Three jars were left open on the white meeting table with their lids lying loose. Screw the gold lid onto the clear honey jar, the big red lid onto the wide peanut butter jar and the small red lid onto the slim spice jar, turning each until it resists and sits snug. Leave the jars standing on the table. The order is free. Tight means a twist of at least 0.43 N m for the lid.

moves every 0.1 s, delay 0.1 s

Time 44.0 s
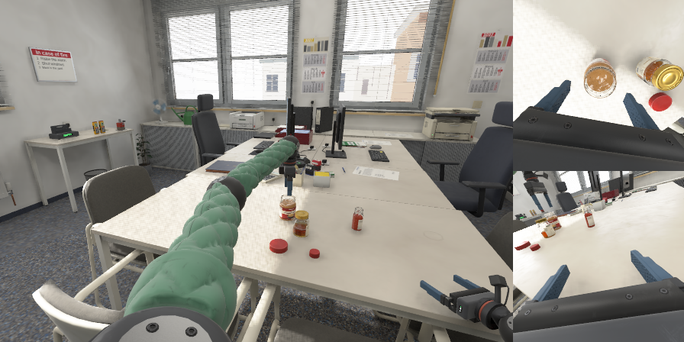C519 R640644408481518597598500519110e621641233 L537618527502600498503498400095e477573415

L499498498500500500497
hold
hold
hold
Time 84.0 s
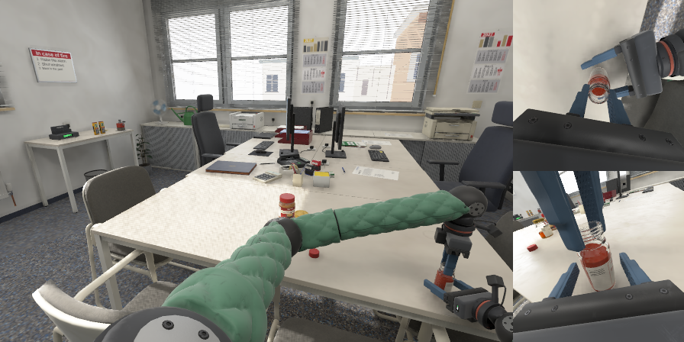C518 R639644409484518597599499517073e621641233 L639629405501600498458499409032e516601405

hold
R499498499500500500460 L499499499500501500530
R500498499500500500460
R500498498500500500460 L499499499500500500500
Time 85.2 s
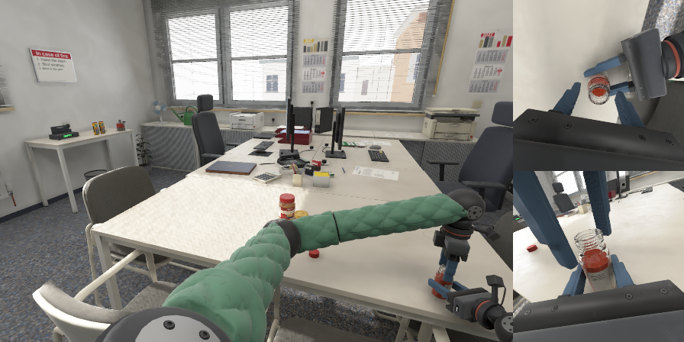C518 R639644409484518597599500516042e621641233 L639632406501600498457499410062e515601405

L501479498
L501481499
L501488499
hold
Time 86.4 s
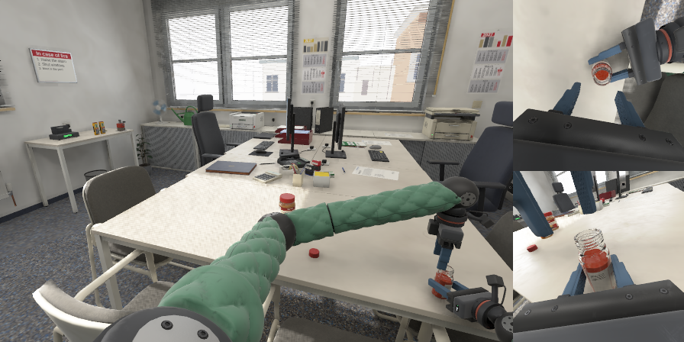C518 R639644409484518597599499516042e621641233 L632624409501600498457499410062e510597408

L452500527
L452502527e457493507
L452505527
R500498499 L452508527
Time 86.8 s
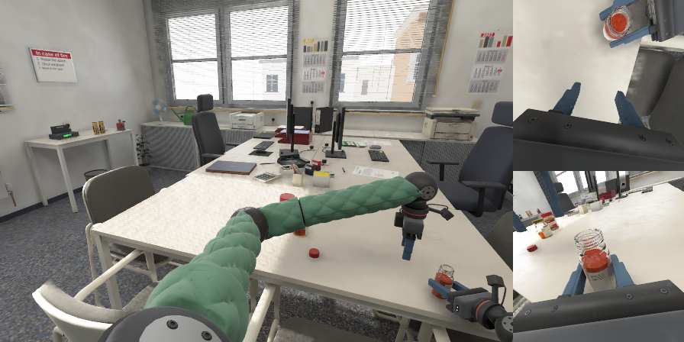C518 R639644409484518597599500516042e621641233 L613624420501600498457499410062e490595412

L452510526
R500498498 L449510527
L450508526499500500504
L450507526
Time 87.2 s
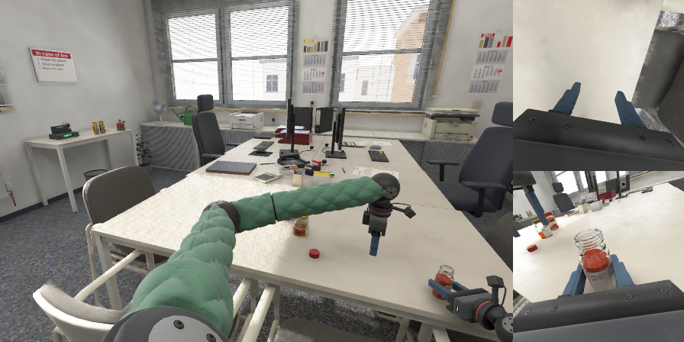C518 R639644409484518597599499516042e621641233 L594629431501600498457499410062e470590413

R499498499 L453508525
L452510526
R499498499 L453512526
L455511526
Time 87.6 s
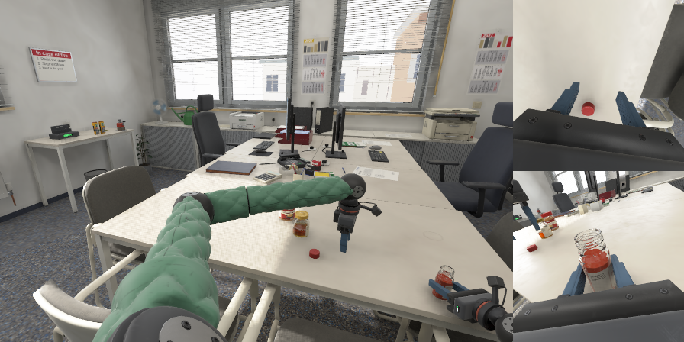C518 R640644409484518597599499516042e622641233 L574633442501600497457498410066e452582412

L456510527
L466506520
L475503512501500500503
L487501504
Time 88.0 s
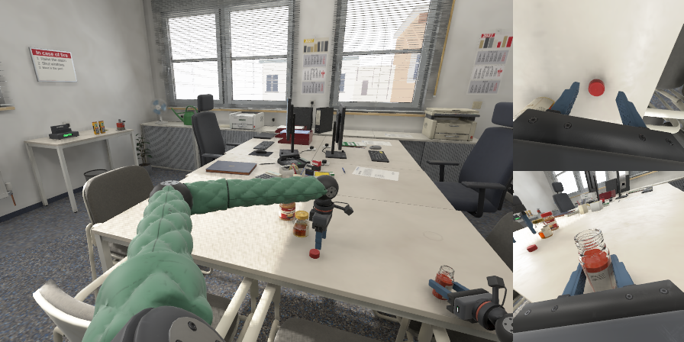C519 R640644409484518597599499516042e622641233 L557638453501600497457498410066e439574410

R500498498
L499498499500500500494
hold
hold
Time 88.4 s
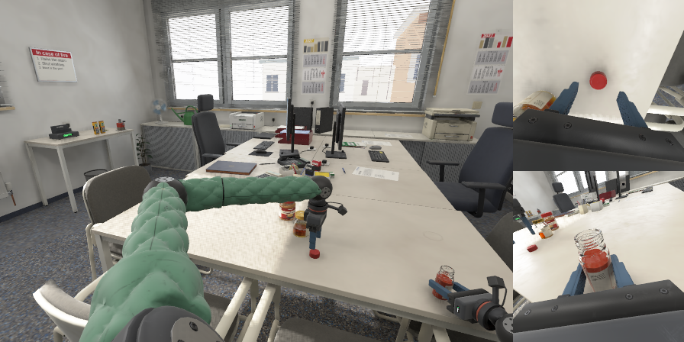C519 R640644409484518597599500516042e622641233 L554639454501600498457499410069e436571409

R499498499
hold
L499498499
L499498499
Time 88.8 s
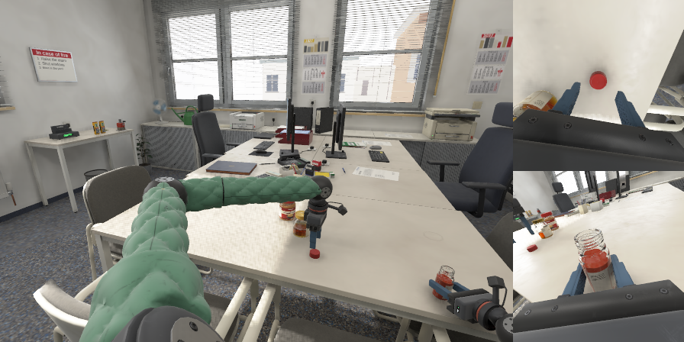C518 R640644409484518597599500516042e622641233 L554639454501600498457499410063e437571409

hold
hold
L499506499500500500497
L499515499500500500496
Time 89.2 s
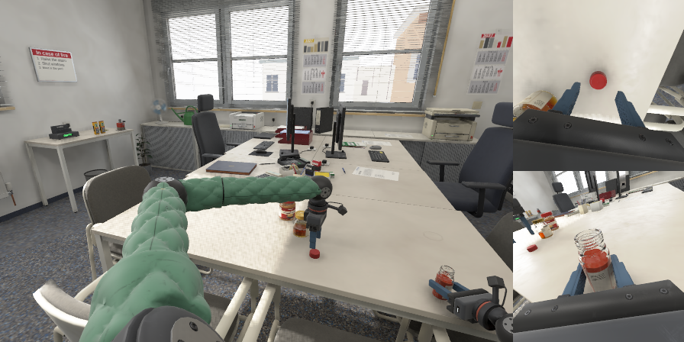C518 R640644409484518597599500516042e622641233 L554639454501600498457499410063e437571409

L500522499500501501506
L501522499
L501521498500500500500
L500517499
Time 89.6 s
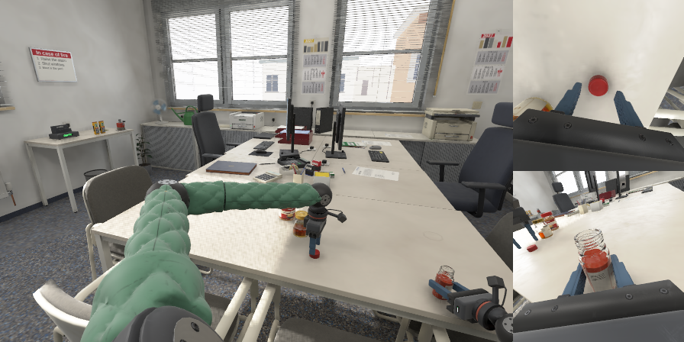C518 R640644409484518597599500516042e622641233 L554647454500600498456498410059e438574409

L500510499
hold
hold
L499497499500500500460
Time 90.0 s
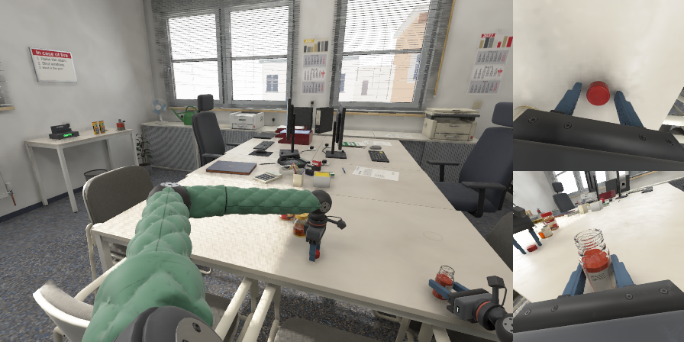C519 R640644409484518597599499516042e622641233 L555652454501600497457498410059e438575409

L499497499500500500460
L499498499500500500460
L500498499500500500460
L500498499500500500490
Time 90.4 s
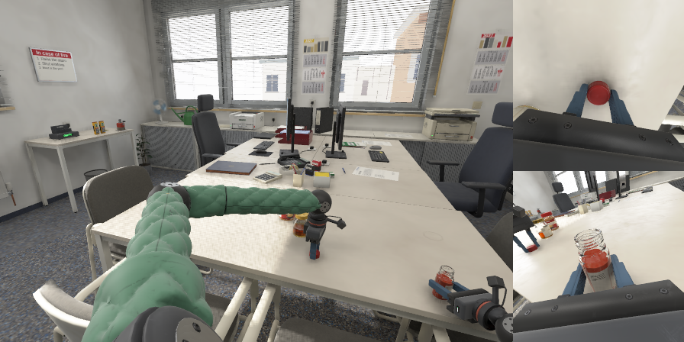C518 R640644409484518597599499516042e622641233 L554652454500600497457498410038e438575409

L500498499501500500490
L499497499501500500490
L499491499
L499483500
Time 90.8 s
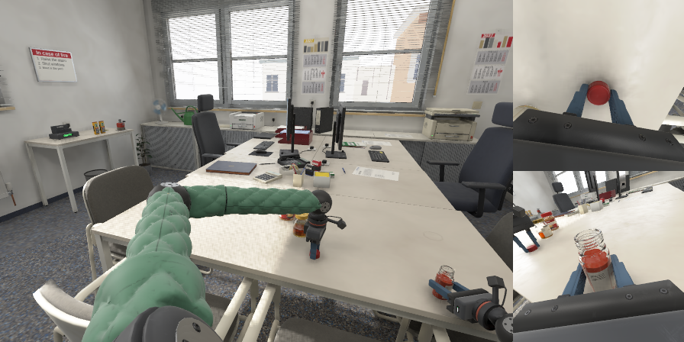C518 R640644409484518597599499516042e622641233 L555652454500600498457498410038e438575409

L500474500
L501468499
L501471498
L500478499
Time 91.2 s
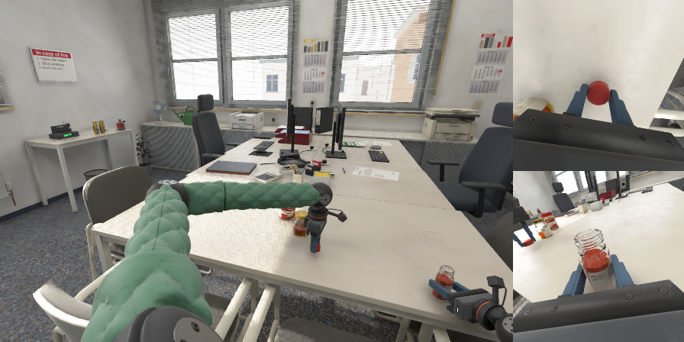C518 R640644409484518597599499516042e622641233 L555644454500600498457498410038e438573409

L499488499
hold
hold
L500498499
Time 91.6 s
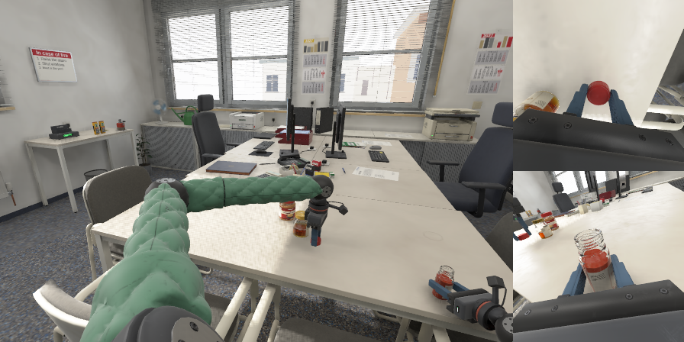C518 R640644409484518597599499516042e622641233 L555638454500600498457498410038e437572409

hold
hold
L508496495e512508503
L518493489
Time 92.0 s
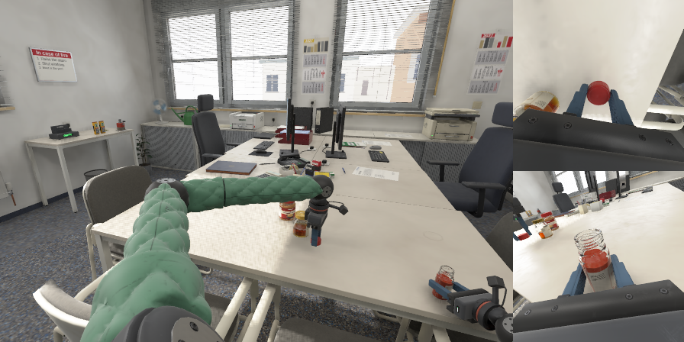C518 R640644409484518597599500516042e622641233 L555638454500600498457498410038e437572409

L532490482
R500498498 L540490476
L548488473
L549487473500500499500
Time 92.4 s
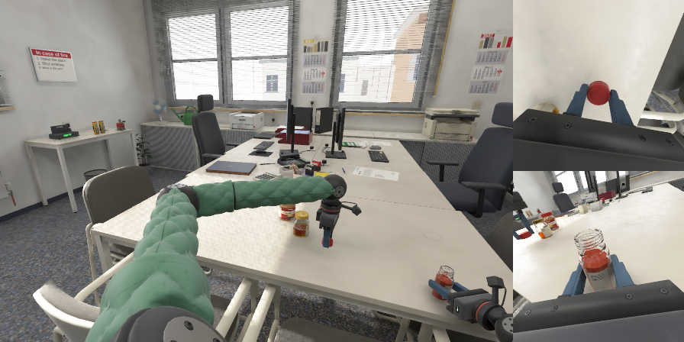C518 R640645409484518597599500516042e622641233 L564636450500600498457498410038e446578411

L550486472
L547487471
R499498499 L546487471e550519502
L546486471
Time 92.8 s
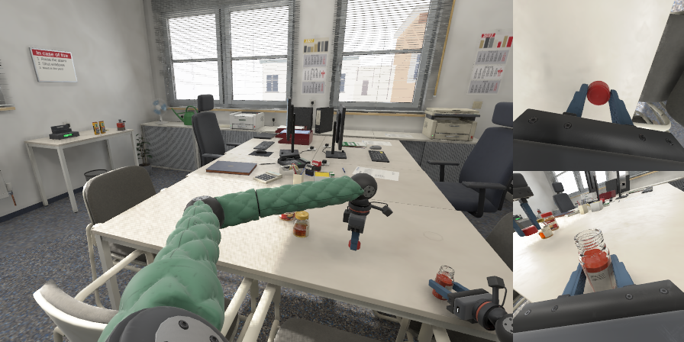C518 R640645409484518597599500516042e621641233 L584631439501600498457498410038e464588413

L549484469
L550485468
L550488469
R500498498 L550490469
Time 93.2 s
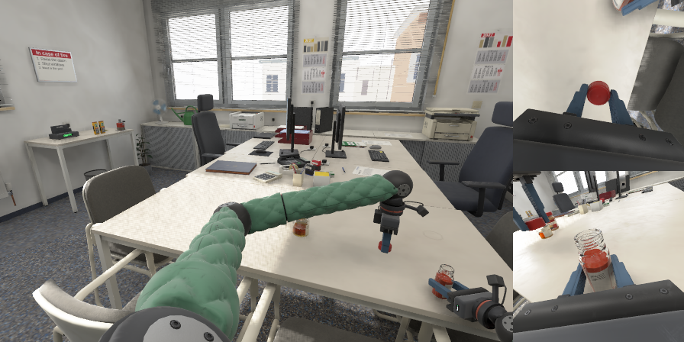C518 R639644409484518597599500516042e622641233 L604625427501600498457498410038e483593413

L550491468e558509489
L550492467
L544495472
R499498499 L539500475
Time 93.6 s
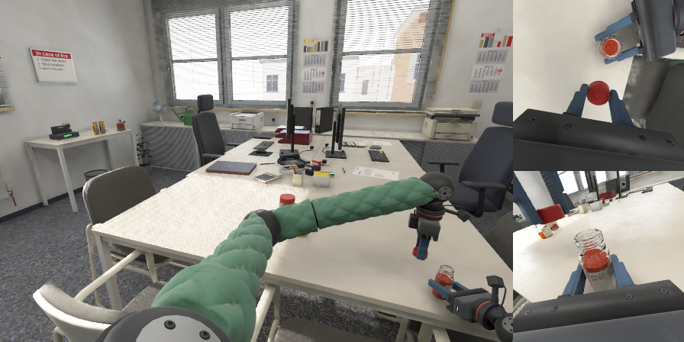C518 R639645409484518597599500516042e621641233 L626623413501600498457498410038e504597409

L525505484
L514508489
L505506496
hold
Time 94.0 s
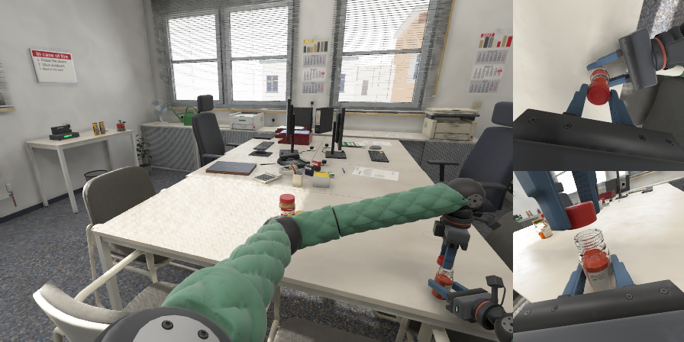C518 R639645409484518597599500516042e621641234 L638625406501600498457498410038e516599406

L500499499
L500498498
hold
R499498498 L500500497
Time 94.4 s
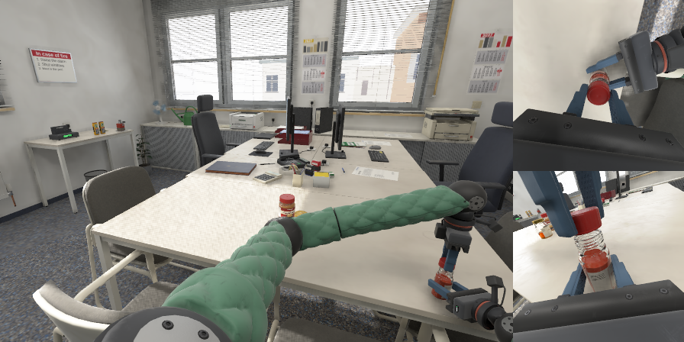C518 R639645409484518597599500516042e621641234 L639626406501600498457498410038e517600405

L501502496
L501503496
L500503498
L500503499
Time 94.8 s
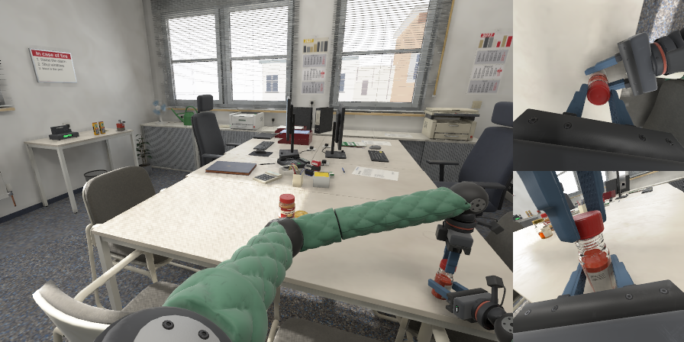C518 R639644409484518597599499516042e621641233 L639627405501600498457498410038e517601405

L499503499
hold
L499502499
hold
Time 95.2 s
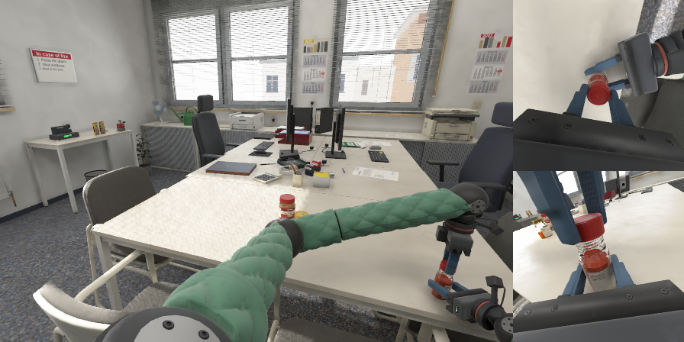C518 R639645409484518597599499516042e621641234 L640627405501600498457499410038e517601405

L500501499
hold
hold
hold
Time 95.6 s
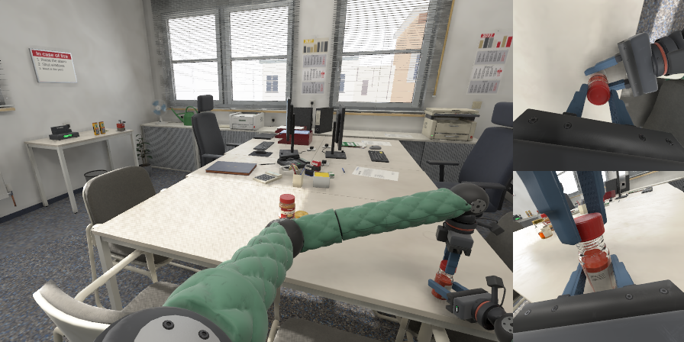C518 R639645409484518597599500516042e621641234 L640627405501600498457498410038e517601405

L499501499
L499501500
hold
hold
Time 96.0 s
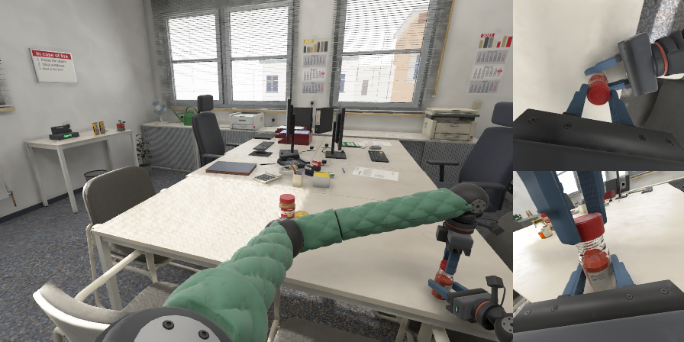C518 R639645409484518597599499516042e621641234 L640627405501600498457498410038e517601405

L499500500
hold
L499501500
hold
